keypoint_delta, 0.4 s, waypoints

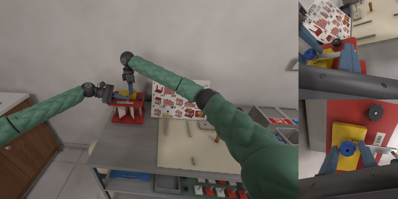R -126 461 754, 1 100 0, 30 0 -95, 41. L -154 458 649, 95 31 8, -11 55 -83, 0. Base. Camera 1562, 0 59 81, 100 0 0

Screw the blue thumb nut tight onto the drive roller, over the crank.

R501500499461501466538500537 L500500500500501501500501501 B500500500
